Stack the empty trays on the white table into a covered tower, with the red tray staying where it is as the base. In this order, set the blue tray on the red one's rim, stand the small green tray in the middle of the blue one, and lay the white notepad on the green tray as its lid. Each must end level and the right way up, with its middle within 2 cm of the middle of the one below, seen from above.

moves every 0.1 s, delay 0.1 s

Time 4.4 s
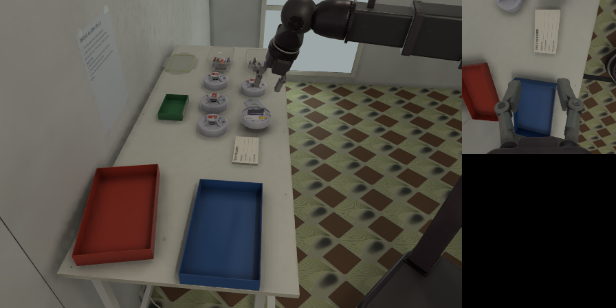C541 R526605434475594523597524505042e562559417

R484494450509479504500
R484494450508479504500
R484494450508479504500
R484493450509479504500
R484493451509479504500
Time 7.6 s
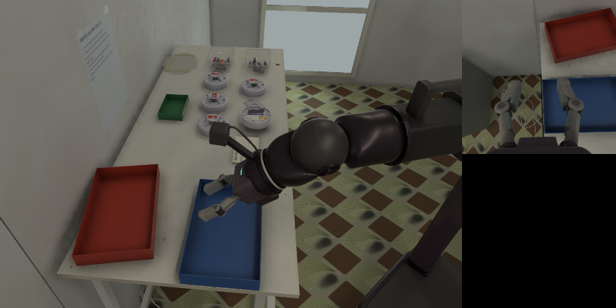C541 R495603339424564508509500600042e556572341

R500526500e500522500
R500525500e500522500
R500526500e499522500
R500527500e499522500
R500527500e499522500
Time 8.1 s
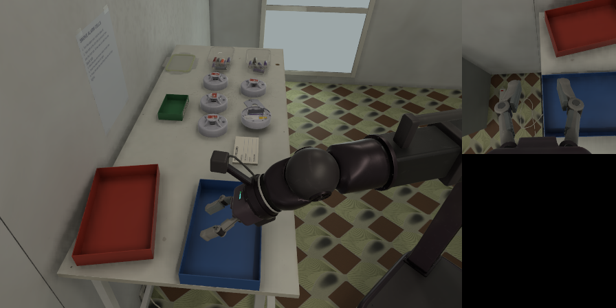C541 R495616339424564507509500600042e556584341

R500526500e499522500
R500526500e500522500
R500526500e499522500
R500526500e499522500
R500525500e500522500
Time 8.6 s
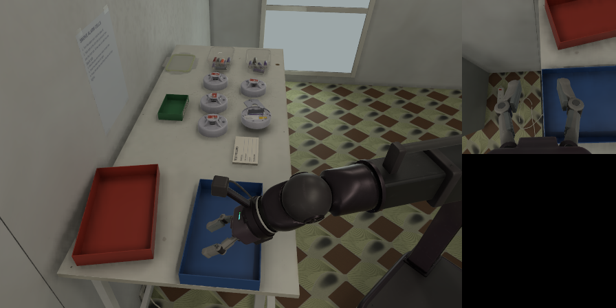C541 R495628339424565507509500600042e556597341

R500526500e499522500
R500526500e499522500
R500526500e499522500
R500526500e499522500
R500527500e499522500
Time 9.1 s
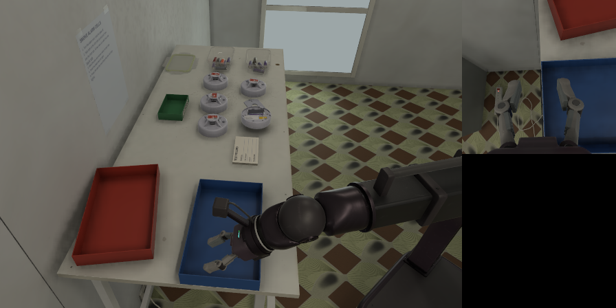C541 R495641339424564507509500600042e556609341

R500526500e499522500
R500525500e500522500
R500524500e500522500
R500521500e501522500
R500516500e501518500
